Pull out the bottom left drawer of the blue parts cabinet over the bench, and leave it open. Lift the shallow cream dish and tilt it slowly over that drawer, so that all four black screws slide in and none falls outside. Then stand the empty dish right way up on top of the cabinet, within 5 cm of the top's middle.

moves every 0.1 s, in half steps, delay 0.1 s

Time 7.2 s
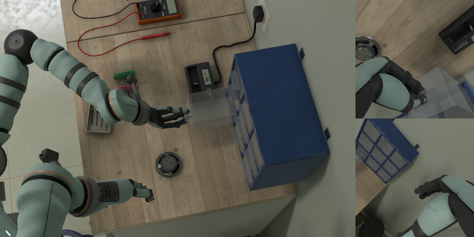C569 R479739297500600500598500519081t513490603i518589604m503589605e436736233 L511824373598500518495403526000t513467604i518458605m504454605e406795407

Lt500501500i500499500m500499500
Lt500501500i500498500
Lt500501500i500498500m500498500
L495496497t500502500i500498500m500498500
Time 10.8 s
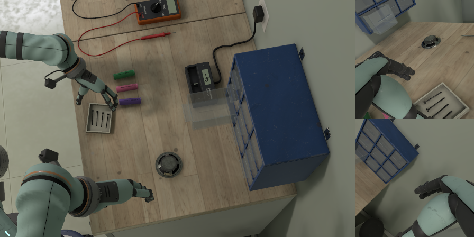C569 R479739297500600500598500519081t513490603i518589604m503589605e437736233 L449841387497592461401502513081t512511603i518411604m504410606e356788402

L498506501485490497500
hold
hold
hold
L497496497
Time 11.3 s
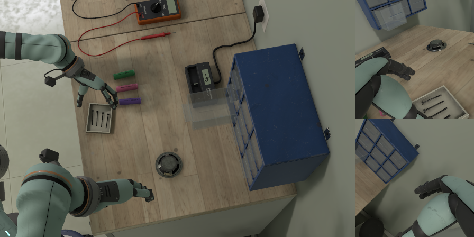C569 R479739297500600500598500519081t513490603i518589604m503589605e437736233 L449842387501587452400505506081t512511603i518411604m504410606e355789401

L496496495
hold
hold
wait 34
L499500498
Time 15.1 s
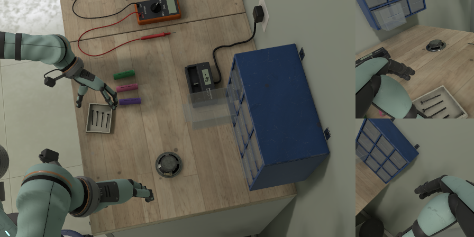C569 R479739297500600500598500519081t513490603i518589604m503589605e437736233 L449842387501588452400505506081t512511603i518411604m504410606e354789401

L499514498
L500530500498500501500
L501536502
L501534502
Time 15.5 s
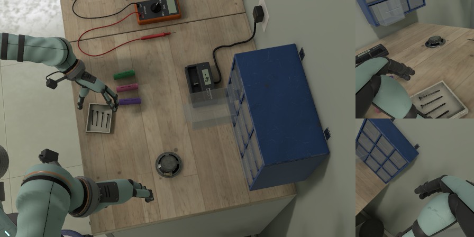C569 R479739297500600500598500519081t513490603i518589604m503589605e437736233 L449847387501587451400504506081t512511603i518411604m504410606e356789402

L499530498
L497526497
L497520497e511508507
L499516498t500492502i500503501m500503500e508508506
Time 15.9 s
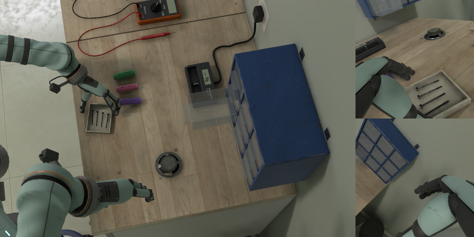C569 R479739297500600500598500519081t513490603i518589604m503589605e437736233 L449855387501587451400504506081t512511603i518411604m504410606e359790403

L499508498t500489502i500505501m500505500
L499502498
Lt500494500i500505500m499505500
Lt500496500i500505500m499505500
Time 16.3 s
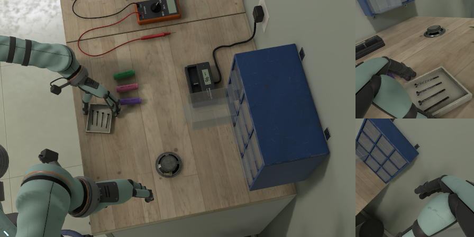C569 R479739297500600500598500519081t513490603i518589604m503589605e437736233 L449856387501587451400505506076t513502605i518416605m504412605e359791404

Lt500495500i500505500m499505500
Lt499494500i500505500m499506500
Lt499499500i500499500
Li500499500m499506501
Lm499507501
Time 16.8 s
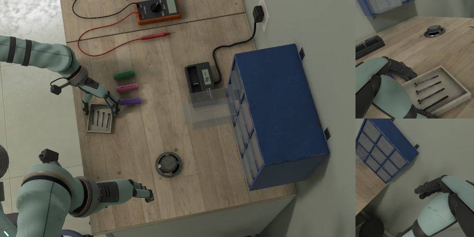C569 R479739297500600500598500519081t513490603i518589604m503589605e437736233 L449857387501587451400505506070t513500604i518420605m504415604e359791404

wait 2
L497498497
L497496497m499506500
hold
Lt500498500i500502500m499500500
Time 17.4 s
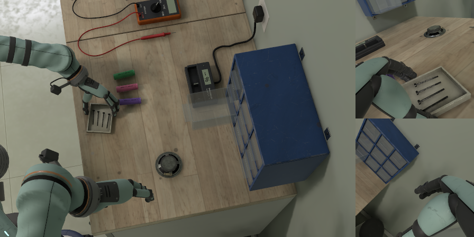C569 R479739297500600500598500519081t513490603i518589604m503589605e437736233 L449856387501587451400505506069t513500604i518419605m504419605e359791404

Lt500491501i500506501m500502501
Lt501485500i499510501m500504500
Lt501481500i499512501m500506500
Lm500507500
L499496498m500508500
L499484498
